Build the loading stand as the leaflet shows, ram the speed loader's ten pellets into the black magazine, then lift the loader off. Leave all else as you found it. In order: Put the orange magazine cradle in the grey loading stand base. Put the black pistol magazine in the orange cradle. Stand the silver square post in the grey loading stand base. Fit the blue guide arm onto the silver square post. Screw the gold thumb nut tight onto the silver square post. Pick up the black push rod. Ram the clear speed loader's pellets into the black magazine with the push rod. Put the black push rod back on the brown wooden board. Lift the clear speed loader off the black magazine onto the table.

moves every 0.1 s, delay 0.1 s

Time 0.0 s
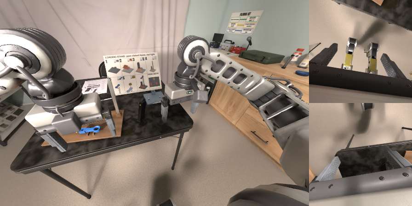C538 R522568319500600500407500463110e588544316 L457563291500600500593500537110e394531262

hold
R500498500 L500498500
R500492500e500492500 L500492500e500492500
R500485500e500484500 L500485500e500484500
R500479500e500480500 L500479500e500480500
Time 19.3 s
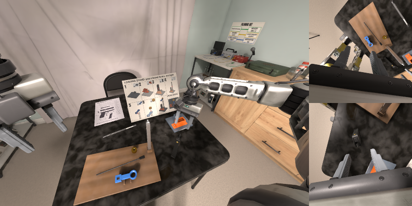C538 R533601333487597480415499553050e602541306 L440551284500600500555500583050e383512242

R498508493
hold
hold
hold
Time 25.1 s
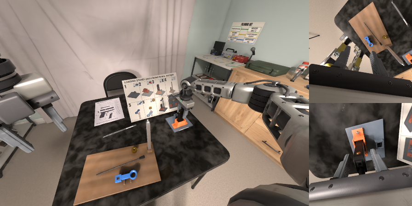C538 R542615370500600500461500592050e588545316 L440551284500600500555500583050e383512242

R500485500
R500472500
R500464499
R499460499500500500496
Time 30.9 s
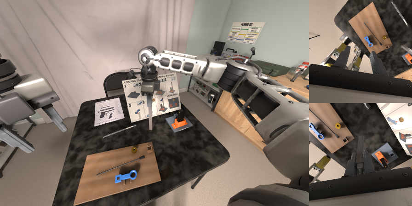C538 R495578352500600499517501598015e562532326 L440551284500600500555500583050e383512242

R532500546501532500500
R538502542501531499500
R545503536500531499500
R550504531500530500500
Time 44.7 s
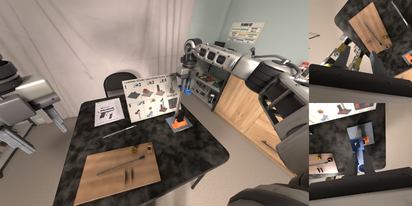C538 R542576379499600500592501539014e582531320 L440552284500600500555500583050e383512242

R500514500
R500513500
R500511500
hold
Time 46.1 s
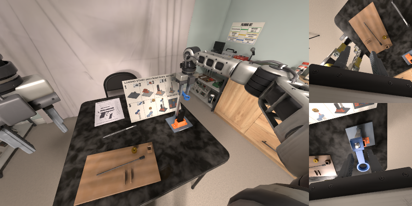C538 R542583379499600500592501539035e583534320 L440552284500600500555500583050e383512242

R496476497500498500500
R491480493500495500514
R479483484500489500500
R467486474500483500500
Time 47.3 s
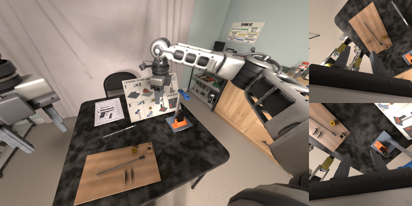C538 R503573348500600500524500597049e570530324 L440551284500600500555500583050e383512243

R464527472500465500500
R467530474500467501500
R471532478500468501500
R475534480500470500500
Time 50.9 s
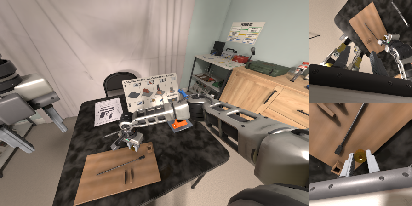C538 R472635323500600500407500537028e541559321 L440551284500600500555500583050e383512242

R503458503500496500500
R505454505500496500500
R507452507500496500500
R510454509500495499500
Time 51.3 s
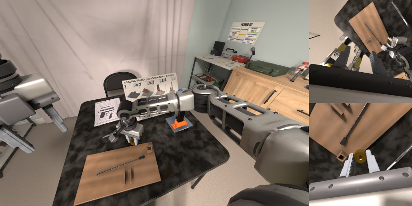C538 R473618325499600500405499532028e544550324 L440551284500600500555500583050e383512242

R513456512500494499500
R516458514499494500500
R519461517499494500500
R521463520500494500500
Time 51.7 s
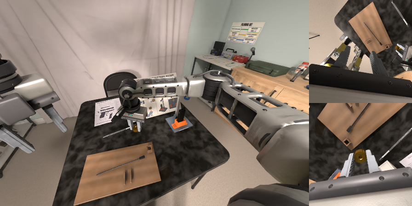C538 R478598330500600500403500524028e551540326 L440551284500600500555500583050e383512242

R524465523500494500500
R527468525500493499500
R531472529500493499500
R534474532500493500500
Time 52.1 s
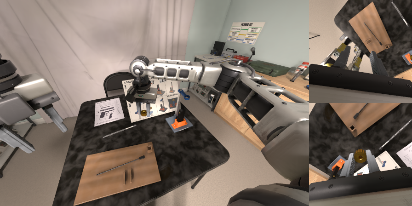C538 R489582340500600500401500514028e560532326 L440551284500600500555500583050e383512242

R538478535500492500500
R540482537500492500500
R542486539500492500500
R543490540501492499500
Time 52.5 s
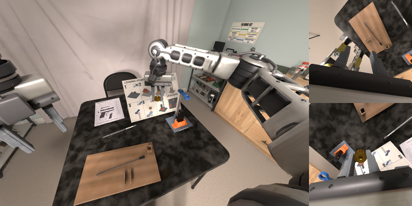C538 R505572355499600499400499502028e570528324 L440551284500600500555500583050e383512242

R544495541501493499500
R544499541500493500500
R543504540500494500500
R539508537501495499500
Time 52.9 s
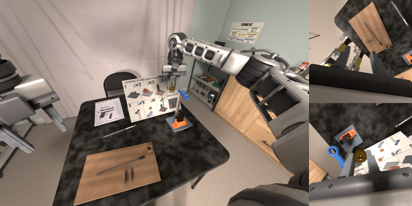C538 R525569373499600499400499491028e574527323 L440551284500600500555500583050e383512242

R529511527501496499500
R518512518
R509508509
hold
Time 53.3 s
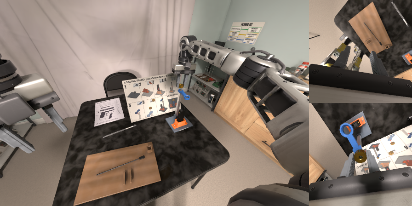C538 R538574386500600499401500485028e572529323 L440551284500600500555500583050e383512242

hold
hold
R500500500500499500500
hold
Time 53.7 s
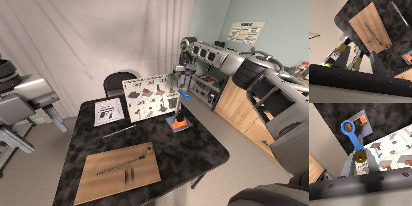C538 R539574386500600500401500485028e572529323 L440551284500600500555500583050e383512242

R500502500
R500506500500501500500
R500509499
R500510499
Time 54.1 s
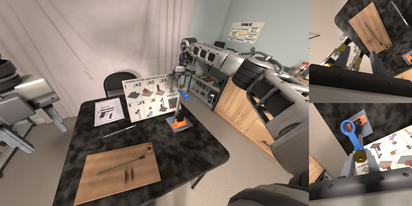C538 R539576386500600500401500485028e573529323 L440551284500600500555500583050e383512242

R500507500
hold
hold
R500502501501524500500
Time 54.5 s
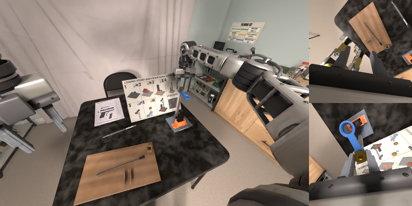C538 R539578386500600500401500485028e573531323 L440551284500600500555500583050e383512243

R500502501501548500500
R500503501500556500500e500497499
R499503501500556500500
R500503500500557500500
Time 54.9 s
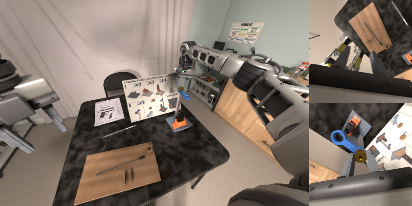C538 R539578386500600500409500541028e573530323 L440551284500600500555500583050e383512243

R500503500500557500500
R500503501500557500500
R500503501500557500500
R500503500500557500500
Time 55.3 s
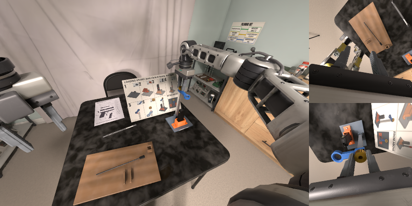C538 R539578386500600500471500596028e573529323 L440551284500600500555500583050e384512243

R500503500500556500500
R500503500500556500500
R500503500500557500500
R500503500500557500500
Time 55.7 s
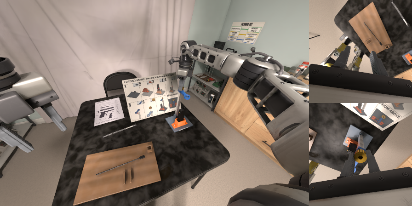C538 R539578386500600500553500585028e573529323 L440551284500600500555500583050e384512243

R500503500500557500500
R500502500500557500500
R500502500500557500500
R500502500500557500500
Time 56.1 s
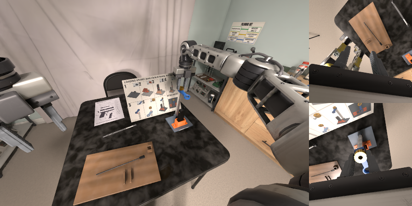C538 R539578386500600500599500514028e573530323 L440551284500600500555500583050e384512243

R499502500500557500500
R499502500500556500500
R499502500500556500500
R499502500500557500500
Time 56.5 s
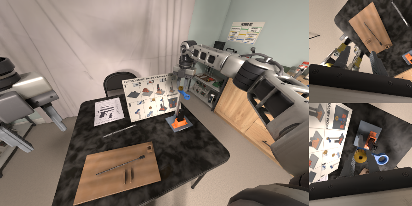C538 R539578386500600500576500434028e573530323 L440551284500600500555500583050e383512243

R499502500500557500500
R499501500500557500500
R499501500500557500500
R499500500500556500500
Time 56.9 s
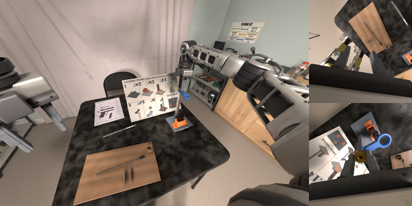C538 R539578386500600500499500400028e573531323 L440551284500600500555500583050e383512243

R499500500500552500500
R499500500500532500500
R499500501500511500500
hold
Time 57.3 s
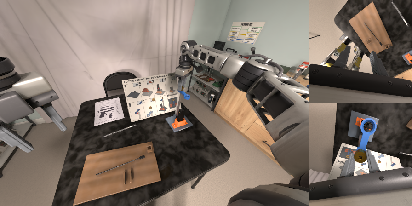C538 R539578386500600500435500424028e573531323 L440551284500600500555500583050e383512242

hold
R499500500500500500514
R499500500500500500512
hold
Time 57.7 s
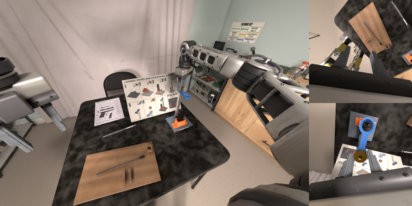C538 R539578386500600500433500426043e573531323 L440551284500600500555500583050e384512242

R501500500
R501500500500486500500
R500500500500463500500e501496499
R500500500500448500500
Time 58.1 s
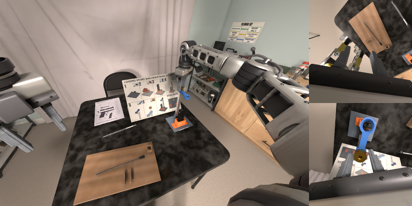C538 R539578386500600500440500420040e573531323 L440551284500600500555500583050e384512242

R500499501500443500500
R500500501500443500500
R500500500500443500500
R500500500500442500500
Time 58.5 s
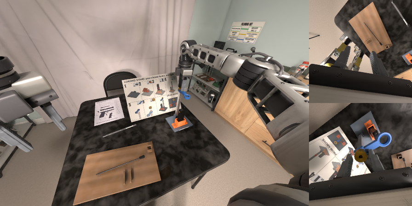C538 R539577386500600500518500402040e573530323 L440550284500600500555500583050e384512242

R500500500500442500500
R500500500500443500500
R500500500500443500500
R500500500500442500500
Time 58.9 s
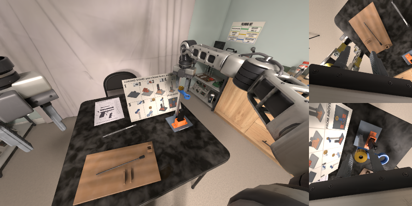C538 R539577386500600500588500452040e573530323 L440550284500600500555500583050e384512242

R500500500500442500500
R500500500500443500500
R500500500500443500500
R500500500500443500500
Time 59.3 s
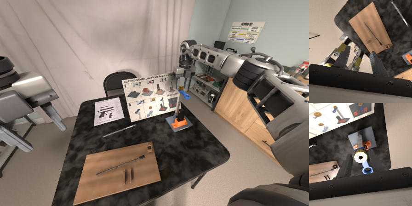C538 R539577386500600500593500537040e573530323 L440550284500600500555500583050e384512242

R500500500500442500500
R500500500500442500500
R500500500500443500500
R500501500500443500500
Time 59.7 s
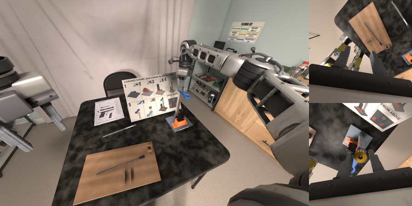C538 R539577386500600500530500595040e573530323 L440550284500600500555500583050e384512242

R500501500500442500500e500497501
R500500500500442500500
R500500500500443500500
R500501500500443500500
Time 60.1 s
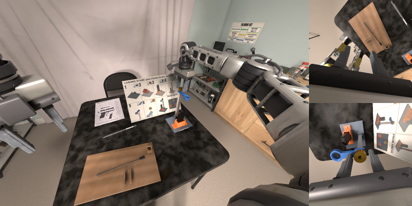C538 R539579386500600500446500584040e573531323 L440552284500600500555500583050e383512243

R500500500500443500500
R500499500500442500500
R500499500500442499500
R500500500500456499481
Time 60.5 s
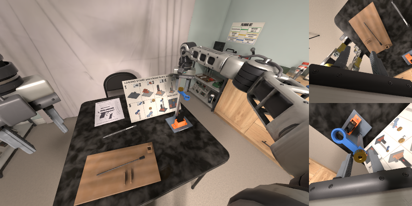C538 R539579386500600500401500512040e574531323 L440552284500600500555500583050e383512242

R500500500500479500500
hold
hold
R499500500500514500500
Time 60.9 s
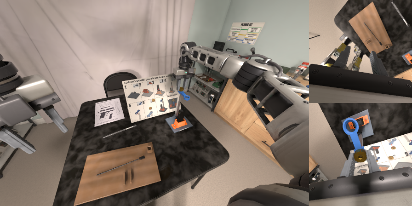C538 R539579386500600500404500471029e573531323 L440552284500600500555500583050e383512242

R499501500500537500504
R499501500500552500500
R499502500500557500500
R499502500500557501500
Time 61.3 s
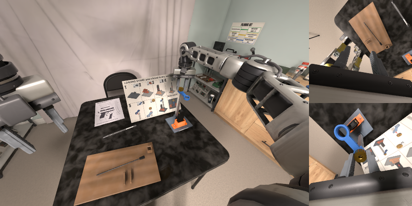C538 R539579386501600500402501519029e573531323 L440552284500600500555500583050e383512242

R499502500500557501500
R499502500500558500500
R499502500500558500500
R499502500500557500500
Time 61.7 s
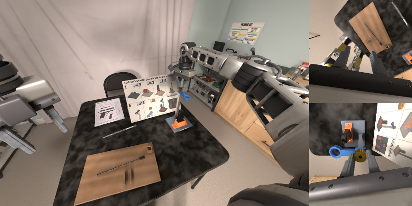C538 R539579386501600500452500588029e573531323 L440552284500600500555500583050e383512243

R499502500500557500500e500498499
R499502501501557500500
R499502501501558500500
R499502501501558500500
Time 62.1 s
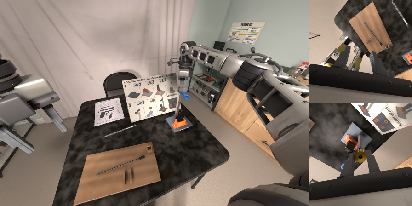C538 R539578386501600500537500593029e573530323 L440551284500600500555500583050e383512243

R499502501501557500500
R499502501501557500500
R499502501501558500500
R499502501500558500500
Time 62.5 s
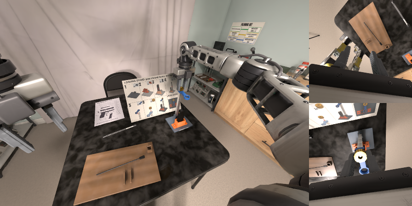C538 R539579386500600500595500531029e573531323 L440551284500600500555500583050e383512243

R499502501500557500500
R499502501501557500500
R500502501501558500500
R500502501500558500500
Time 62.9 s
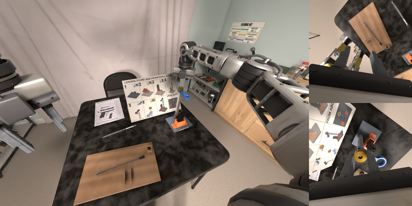C538 R539579386500600500584500446029e573531323 L440551284500600500555500583050e383512243

R500502501500558500500
R500502501500557500500
R500501501500557500500e500498499
R500501501501558500500
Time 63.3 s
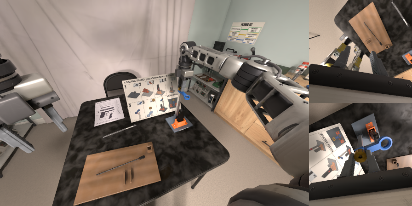C538 R539579386500600500512500401029e573531323 L440551284500600500555500583050e383512243

R500500501501558500500
R500500500500544500500
R500500500500521500500
hold
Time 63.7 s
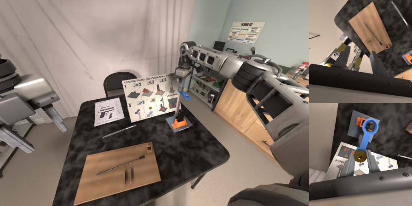C538 R539579386500600500437500422029e573531323 L440551284500600500555500583050e383512242

hold
R500500500500500500514
R500500500500500500512
hold
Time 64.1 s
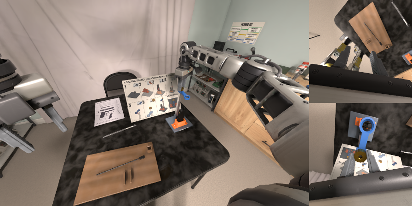C538 R539579386500600500434500425034e573531323 L440551284500600500555500583050e383512242

hold
R500500500500496500500
R500500500500476500500
R500500500500454500500
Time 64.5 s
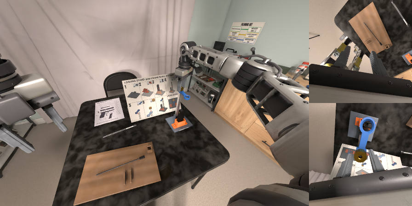C538 R539579386500600500436500424041e573531323 L440551284500600500555500583050e383512242

R500500500500444500500
R500500500500443500500
R500500500500443500500
R500500500500442500500
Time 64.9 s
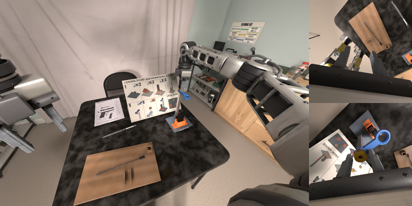C538 R539579386500600500508500400041e573531323 L440551284500600500555500583050e383512242

R500500500500442500500
R500500500500443500500
R500500500500443500500
R500500500500442500500
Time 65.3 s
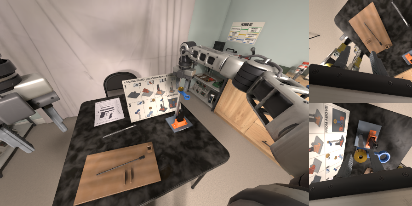C538 R539579386500600500582500443041e573531323 L440551284500600500555500583050e383512242

R500500500500442500500
R500500501500443500500
R500500501500443500500
R499500500500443500500
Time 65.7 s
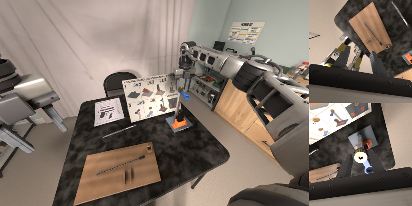C538 R539579386500600500596500527041e573531323 L440551284500600500555500583050e383512242

R500500500500443500500
R500500500500442500500
R500500500500442500500
R500500500500443500500
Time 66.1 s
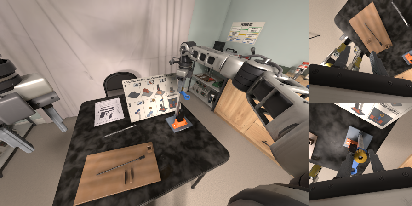C538 R539579386500600500541500591041e573531323 L440551284500600500555500583050e383512242

R500500500499443500500
R500500500499442500500
R500500500500442500500
R500500500500443500500
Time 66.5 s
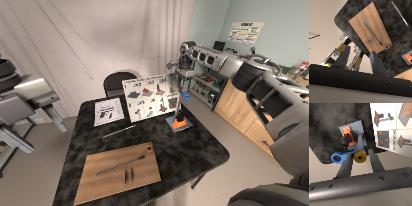C538 R539579386500600500455500589041e573531323 L440551284500600500555500583050e383512242

R500500500500443500500
R500500500500443500500
R501500500500443500500
R500500500500446500481
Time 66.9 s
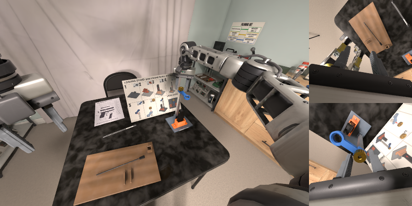C538 R539579386500600500403500523041e573531323 L440551284500600500555500583050e383512242

R500500500500467500500
R499500500500489500500
hold
R500500500500504500500
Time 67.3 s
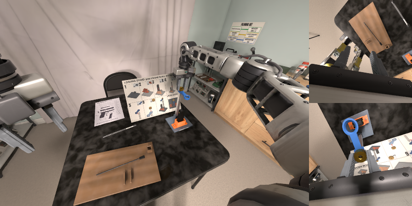C538 R539579386500600500404500472029e573531323 L440551284500600500555500583050e383512242

R500500500500524500504e500496500
R500501500500546500500
R499501500500556500500
R499502500500558500500
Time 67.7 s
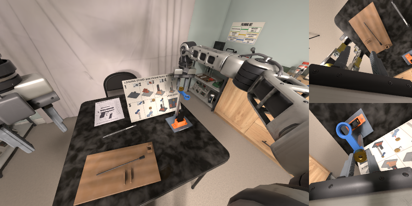C538 R539579386500600500400500508029e573530323 L440551284500600500555500583050e383512243

R499502500500557500500
R499502500500557500500
R499502500500558500500
R499502500500558500500
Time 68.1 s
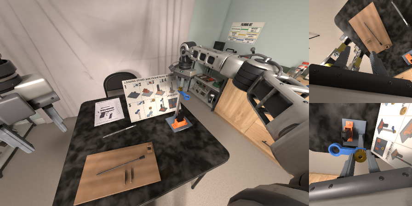C538 R539579386500600500443500582029e573530323 L440551284500600500555500583050e383512243

R499502500500557500500
R499502500500557500500
R499502500500557500500
R499502501500557500500
